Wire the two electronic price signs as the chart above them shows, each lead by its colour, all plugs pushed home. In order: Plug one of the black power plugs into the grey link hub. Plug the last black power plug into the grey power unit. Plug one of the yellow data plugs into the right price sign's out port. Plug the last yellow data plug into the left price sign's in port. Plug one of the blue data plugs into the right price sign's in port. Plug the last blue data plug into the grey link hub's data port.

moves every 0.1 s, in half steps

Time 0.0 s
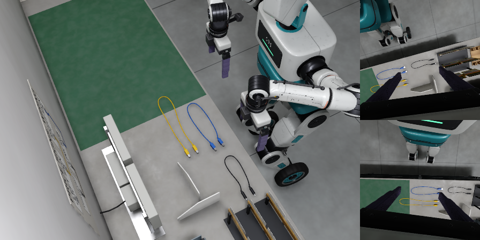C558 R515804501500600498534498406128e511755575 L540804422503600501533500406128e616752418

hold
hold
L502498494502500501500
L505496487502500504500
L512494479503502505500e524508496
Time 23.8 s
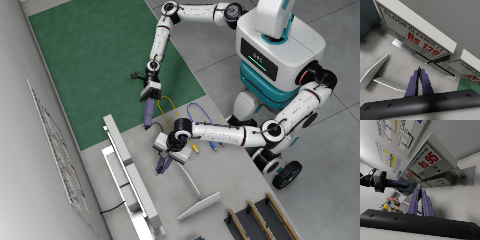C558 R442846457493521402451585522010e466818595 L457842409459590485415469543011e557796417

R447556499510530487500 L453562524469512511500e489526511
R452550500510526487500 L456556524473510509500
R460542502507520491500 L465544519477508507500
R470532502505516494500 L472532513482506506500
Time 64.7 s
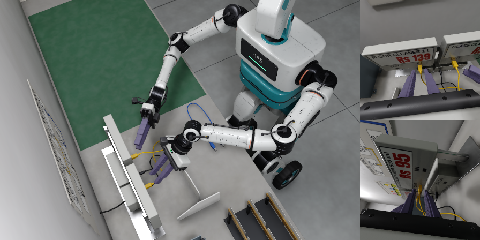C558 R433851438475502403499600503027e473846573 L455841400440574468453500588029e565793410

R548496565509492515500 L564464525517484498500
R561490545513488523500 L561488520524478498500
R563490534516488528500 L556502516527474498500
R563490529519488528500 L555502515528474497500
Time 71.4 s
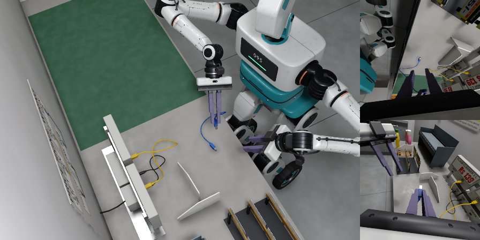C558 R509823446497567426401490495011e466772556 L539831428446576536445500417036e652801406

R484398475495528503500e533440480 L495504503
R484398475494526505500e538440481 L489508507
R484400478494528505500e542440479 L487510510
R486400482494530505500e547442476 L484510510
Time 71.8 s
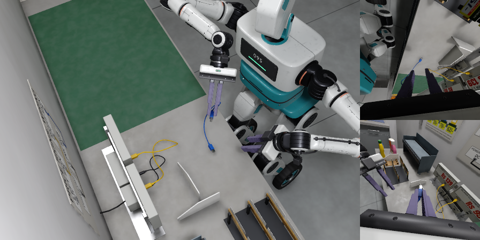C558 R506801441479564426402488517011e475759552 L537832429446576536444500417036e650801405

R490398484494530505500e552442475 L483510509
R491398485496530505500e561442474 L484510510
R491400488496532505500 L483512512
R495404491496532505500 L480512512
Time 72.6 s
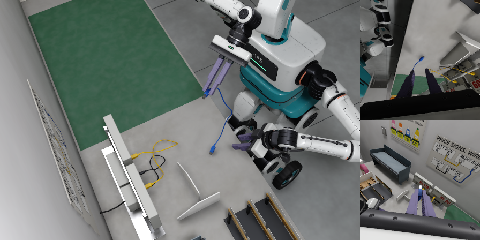C558 R502761438446559440419484557011e501739540 L529838434446577535444499417036e642802401

R493450502499516502500 L484510510500500500500
R493450502499516502500 L485510509
R493448502500514503500e522496492 L488508509e488494496
R495448503499514502500e546490483 L489506507
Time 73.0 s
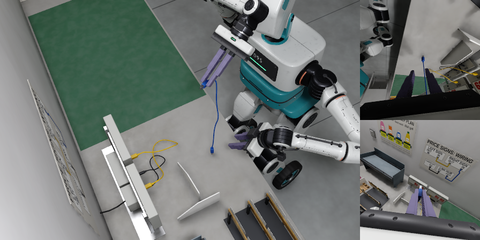C558 R501749439439558446426484565011e509737536 L526840436446577535444499417036e639802400

R494452505500516500500e554490483 L489506507
R496456505499514502500 L494506505
R496474502
hold
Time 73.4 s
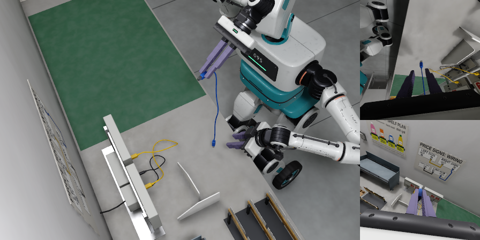C558 R501741440435558452432484572011e518735533 L524841437446577535444499417036e637802399

hold
hold
hold
hold
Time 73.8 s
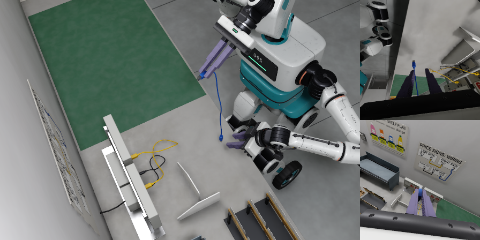C558 R500741440434558451433484572011e518735533 L524841438446577535444499417036e637802399

hold
hold
hold
hold
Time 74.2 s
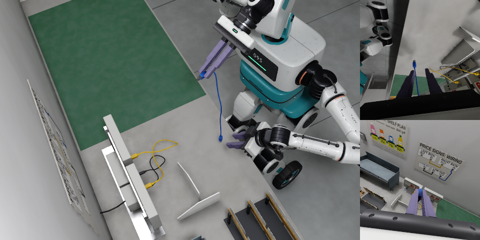C558 R500741440435558451432484572011e518735533 L524841438446577535444499417036e637802399

hold
hold
hold
hold
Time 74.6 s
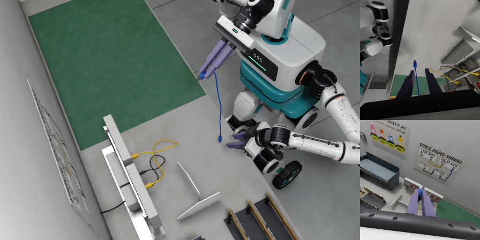C558 R500741440435558451432484572011e517735533 L524841438446577535444499417036e637802399

hold
hold
hold
hold
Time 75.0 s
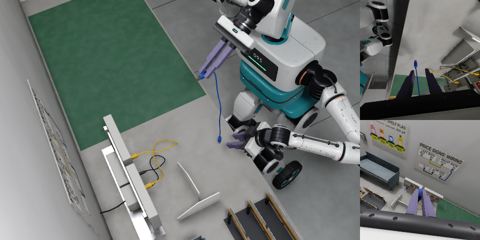C558 R500741440435558451432484572011e517735533 L524841438446577535444499417036e637802399

hold
hold
hold
hold
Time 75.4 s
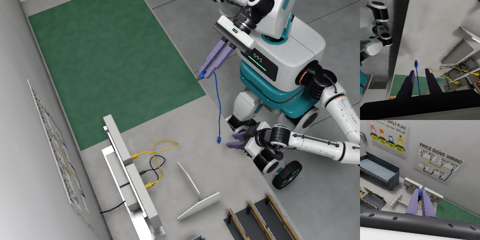C558 R500741440435558451432484572011e518735533 L524841438446577535444499417036e637802399

hold
hold
hold
hold
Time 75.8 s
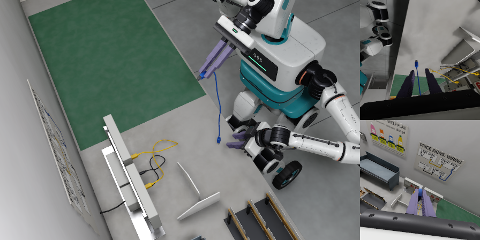C558 R500741440435558451432484572011e518735533 L524841438446577535444499417036e637802399

hold
hold
hold
hold
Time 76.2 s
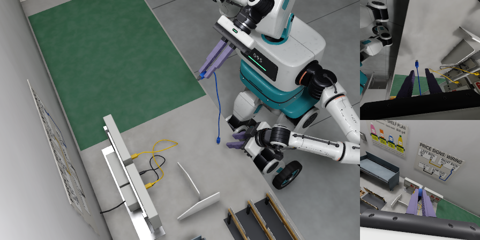C558 R500741440435558451432484572011e518735533 L524841438446577535444499417036e637802399

hold
L490524513496492499500
L481548528491484495500
L477560536489480494500
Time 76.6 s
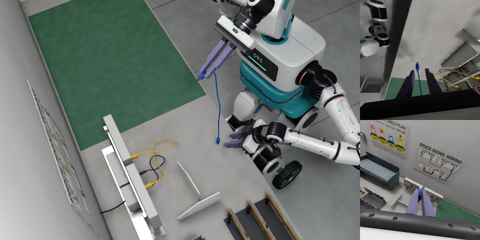C558 R500741440434558451433484572011e518735533 L521848441446579527451497413036e634803398

L476564537488480496500e445506485
L480556532490482497500
L483540525493486499500
L490522513496492499500
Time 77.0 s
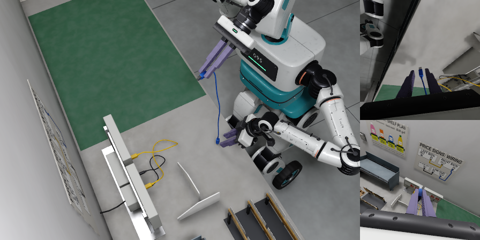C558 R500741440434558451433484572011e518735533 L517859448445582516462492408036e622805395

hold
L500498500
hold
L500500500
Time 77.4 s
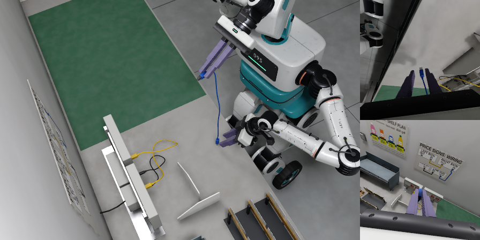C558 R500741440435558451432484572011e518735533 L517859448445582515462491408036e621805395

hold
hold
L489506501503500502500
L475512503505500504494
L472514503505500504500
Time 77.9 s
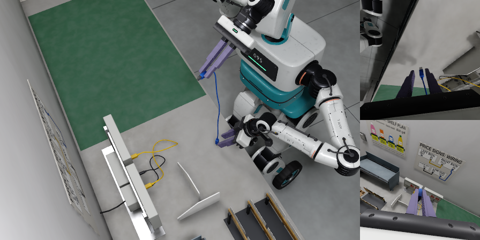C558 R500741440434558451432484572011e518735533 L515860448444581516462492408036e619806395

L478510503505498504500
L488504503502498501504
L496502499500500500500
L498500499
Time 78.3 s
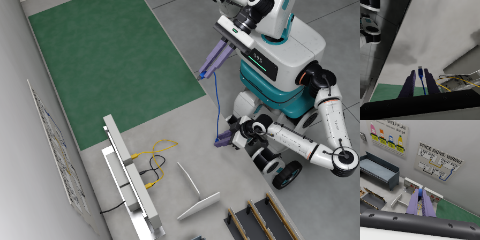C558 R500741440435558451432484572011e518735533 L511862448442580517463493407030e617808395

L500500500500500500470
hold
hold
hold
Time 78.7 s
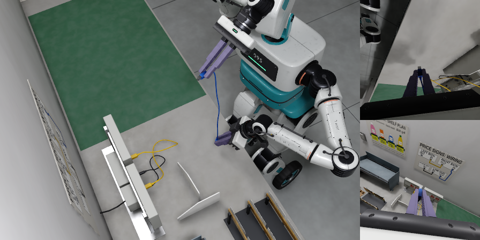C558 R500741440435558451432484572011e518735533 L511862448442580517463493407014e617808395

hold
hold
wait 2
R479508517495502494500 L493498489493506499500
R457518535485502486500 L484498475486514499500
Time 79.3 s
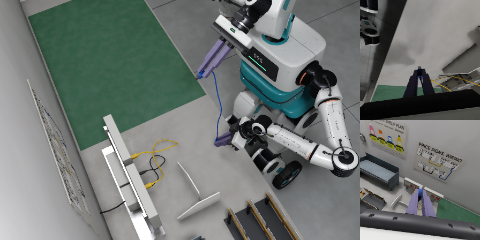C558 R498742442436558450433488573011e515735535 L510861447443580517460490409014e616807395

R436524549479500481500 L476498469481520498500
R429526556476500479500 L473498463476522499500
R427528557476502476500 L474496459473524499500
R426532559476502476500 L474496459473526499500
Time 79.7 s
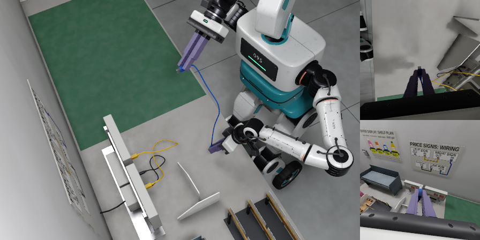C558 R482749454445557439433514573011e493740554 L504861439447584511444475421014e611805395

R427536557476502476500 L471494462474524498500e467478500
R433540554474502478500 L472492468472524496500
R437544548476502479500 L473488473471524498500
R441546543479502481500e457564581 L472484481473524499500
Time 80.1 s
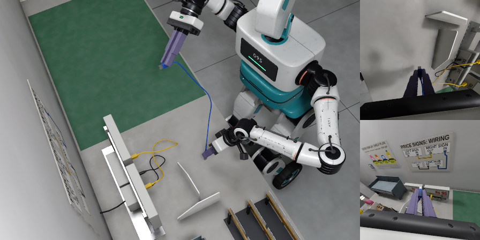C558 R469757464453553430438536570011e477753574 L499860433450586504431463438014e604801395

R446552539482502481500 L471480485473526499500
R452556536482500481500 L473480489473526499500
R454560533481500482500 L472478493473524499500
R457562530481502482500 L474476498473524499500
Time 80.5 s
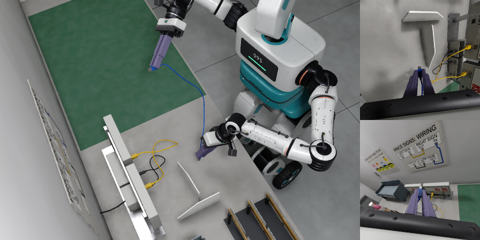C558 R457771473460547422446557562011e471769590 L492855431451587495419453465014e596797396

R459562526482502484500 L474474498473524499500
R460562525482500484500 L473474499474526498500
R460562525481500485500 L473476499474526498500
R459562526481502485500 L472476501473524499500
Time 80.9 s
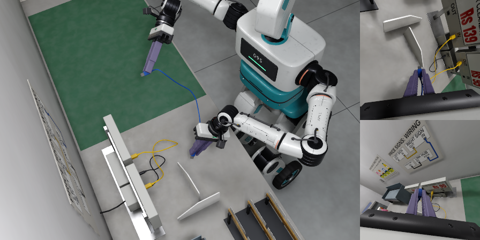C558 R448785478465540415454571553011e471784603 L487850431451586487414449491014e588792399

R463562522482502484500 L470478502473524499500
R463564515482500484500 L468482505474526500500
R465564509484500485500 L467486510474526500500
R469562504483502486500 L465490516474524498500
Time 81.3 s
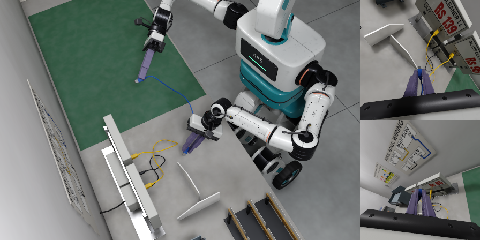C558 R441797480469534411463582544011e474795612 L481847433448583481414451515014e580788402

R472562496483502486500e509520515 L462494519474524498500
R476562489484502485500e502512504 L462498523473526499500
R478560483484502485500 L460500525473526499500e461482528
R483560479484502488500 L461500528474526500500
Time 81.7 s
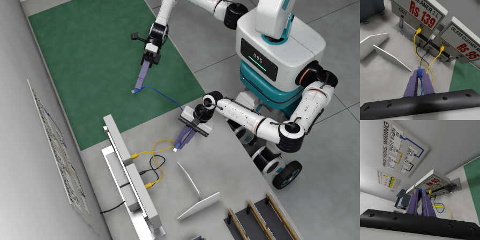C558 R435813477471524408475591532011e475798614 L472847438445579473420460545014e571785408

R483560479484502488500 L459502529474526500500
R482558478484502485500 L461504528473524499500
R483554479485500486500 L463502527476524499500
R486550482486500489500 L468502525478522498500
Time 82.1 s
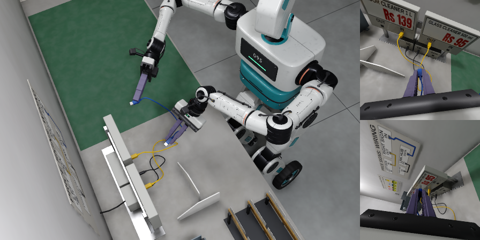C558 R432824472472517405483596522011e472806610 L465848444441575469429470564014e562784415

R485550481487502490500 L466504524478522498500
R480556480487502487500 L460508525477522500500
R480558477487502487500 L454516517477522500500
R480552474487502490500 L453526509480520500500
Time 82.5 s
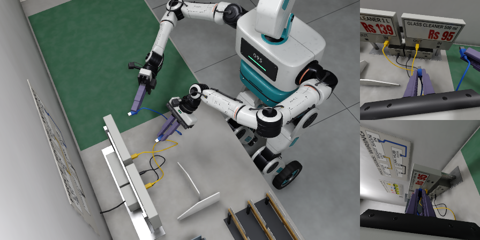C558 R429837467473509404493599511011e472822604 L455851448436569467442485580014e555784422

R479544471491502493500 L452534500483516499500
R482538471492502494500 L448538495487512500500
R485532471494502495500 L451544492489510501500
R486528469495500496500 L453544489489510501500
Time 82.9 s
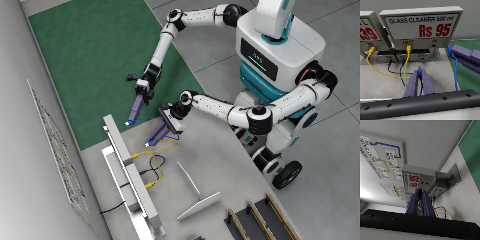C558 R425844461472505404497600505011e471832596 L445859447434567466449493586014e548791428

R488526470497500495500 L453542486490510500500
R488526473497500495500 L454542487493508499500
R490522477497502498500 L459538488494506501500
R497518478 L465530490496504502500
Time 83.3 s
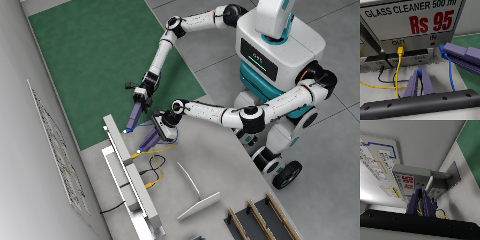C558 R423849454472502404500600502011e470836589 L435868444432565466455499589014e543799434

R502514481 L471524492
R504510482500500500500e497502485 L475520493
R503506487 L481514495500500500500
L491506495
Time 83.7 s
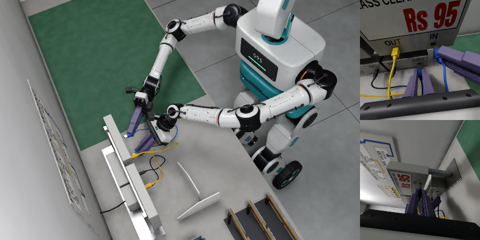C558 R423852451472502404500600502011e470837585 L429873442431564466455500590014e541804439

hold
hold
R500500500
R498500499498500499500
R497498498497498498500
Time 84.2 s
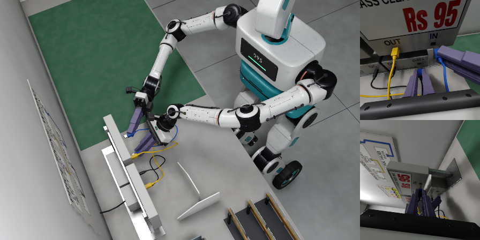C558 R423852451472502404501600502011e470837585 L429873442431564466455500590014e541804439

R497498495496498499500 L497498500499500502500
R494500495497498498500 L493498499499502504500
R494500495 L491498498498502506500
R492500497498500499500 L491498493498500506500
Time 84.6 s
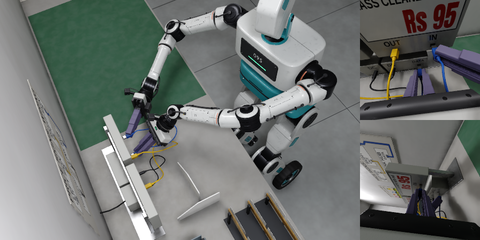C558 R422852449474500404502600500011e469836583 L428873442430563466456500590014e541805439

R494500495 L491498495
R491500495 L490498497
R491500495 L490498497
R491500495 L491500495
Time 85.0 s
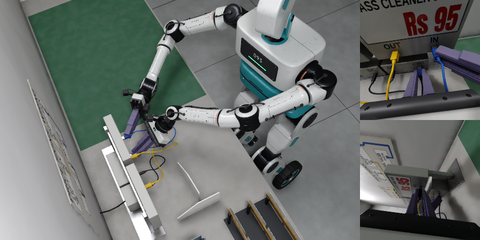C558 R420852448474500404502600499011e468835582 L426872441429561465456499590014e540806441

R491500495 L490500497
R488500493 L488500496
R488500493 L487500495
R488500493 L485500493
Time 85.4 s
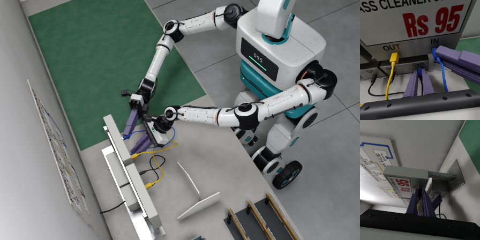C558 R419852448474500403502600499011e467834580 L424872440429562465456500590014e539807443

R483500492 L483500492
R480500490 L480500490
R482500491 L483500492
L485500493
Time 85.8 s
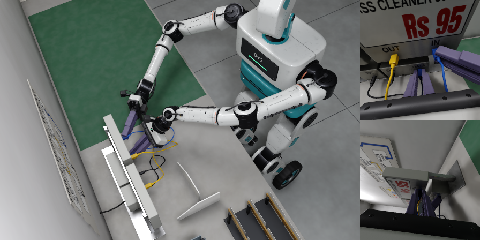C558 R418852447474500403502600499011e467833579 L423872440430562465456500590014e539808444

R489500494 L488500493
R492500497 L491500495
R497500498 L494500498
R500500500 L500500500e503490492
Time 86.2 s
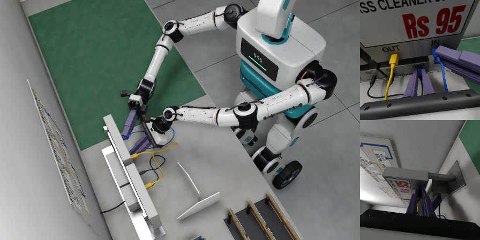C558 R418852447474500403502600499011e467833579 L423872440429562465456500590014e539807443

R503500502 L502500501
L502500501
hold
hold
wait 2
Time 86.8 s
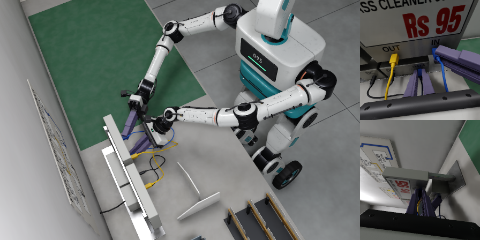C558 R418852447473500404502600499011e467834580 L423872440429561465456499590014e539806443

L503500502
hold
hold
R502498501
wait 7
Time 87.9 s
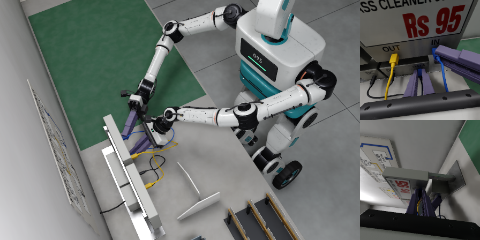C558 R418852447473500404503600499011e467834580 L423872440428561465456499590014e539806443

R502500501500500500516 L502500504501500498514
hold
hold
L502498501
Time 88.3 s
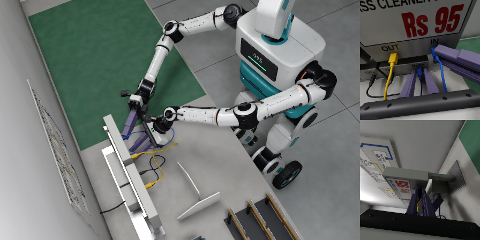C558 R418852447473500404503600499011e467834580 L424873440429561466456499590028e539806443

hold
hold
L500500500
hold
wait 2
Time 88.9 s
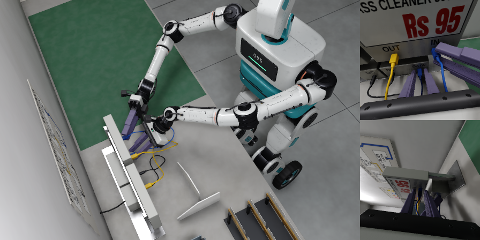C558 R418852447473500404503600499027e467834580 L424872440429561466456499590028e539806443

R505500519 L518484509
R512500540 L536466518
R517500554 L550448524
R519498560 L556438526
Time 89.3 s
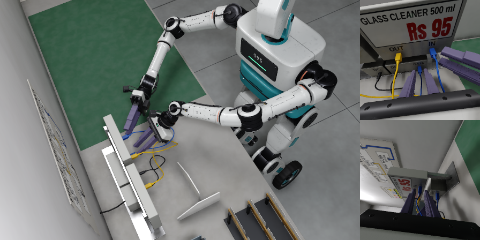C558 R421852455473500404503600499027e469833588 L431866444429561466456499590028e542799436

R518490565 L557428521
R516478568 L553422516
R514466564 L549418513e531434476
R511458557 L548418510
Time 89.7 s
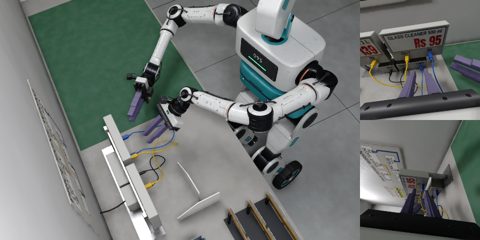C558 R424847470473500404503600499027e472828602 L442849448428561466456499590028e549785429

R507460549 L545422510
R506464541 L539430508
R505470532 L531444506
R503476525 L522458504
